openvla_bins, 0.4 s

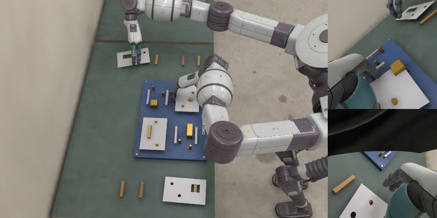R -145 -297 2021, -6 62 78, 12 78 -61, 119, tips 21 -14 152, 30 130 154, 5 130 155. L 114 -58 1859, 3 67 74, 100 4 -8, 105, tips 21 4 153, 30 -122 154, 6 -122 154. Base. Camera 2342, -4 -60 -80

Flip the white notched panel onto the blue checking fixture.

127 127 128 130 116 137 255 128 128 128 128 128 128 128 128 128 128 126 124 126 127 128 230 128 135 127 128 123 127 128 126 128 128 128 128
